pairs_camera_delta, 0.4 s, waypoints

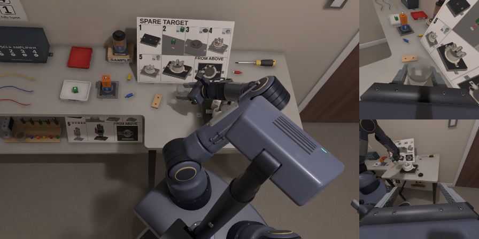R 572 238 950, -38 -51 77, 93 -20 32, 110. L 12 -122 1357, -74 -5 68, 48 -75 46, 57. Base. Camera 1236, 9 -48 -87

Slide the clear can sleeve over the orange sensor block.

R: position x=+0 y=+0 z=+0 rotation rx=+0.0 ry=+0.1 rz=+0.0 | L: position x=-136 y=-55 z=-47 rotation rx=-0.9 ry=+5.7 rz=+10.2 grip=-10 | base forward=+0 left=+0 turn_left=+0.0
